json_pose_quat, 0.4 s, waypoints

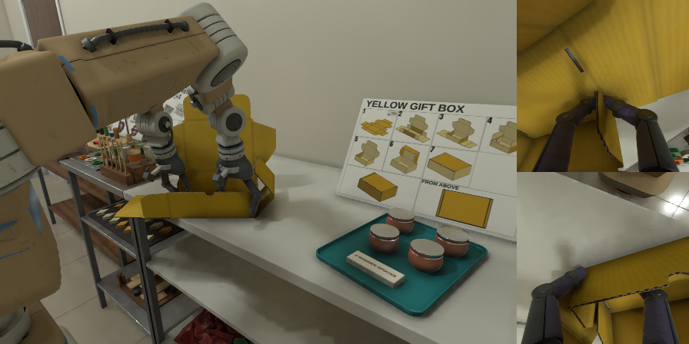R 514 -99 831, 16 5 -99, -26 97 0, 48, tips 0 -34 147, 0 31 147. L 483 106 817, 27 8 -96, -24 97 1, 0, tips 0 8 143, 0 -5 144. Base. Camera 4 -608 1178, 71 62 -33, 65 -76 -3
{"right": {"position": [0.514, -0.099, 0.831], "rotation": [0.084, -0.130, 0.988, 0.012], "gripper": 0.048, "thumb": [0.000, -0.034, 0.147], "index": [0.000, 0.031, 0.147]}, "left": {"position": [0.483, 0.106, 0.817], "rotation": [0.142, -0.116, 0.983, 0.022], "gripper": 0.000, "thumb": [0.000, 0.008, 0.143], "index": [0.000, -0.005, 0.144]}, "base": [0.000, 0.000, 0.000]}

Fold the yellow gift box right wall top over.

{"right": {"position": [0.531, -0.089, 0.829], "rotation": [0.111, -0.187, 0.976, 0.020], "gripper": 0.049, "thumb": [0.000, -0.036, 0.147], "index": [0.000, 0.030, 0.146]}, "left": {"position": [0.482, 0.107, 0.809], "rotation": [0.139, -0.111, 0.984, 0.023], "thumb": [0.000, -0.017, 0.128], "index": [0.000, 0.032, 0.116]}}
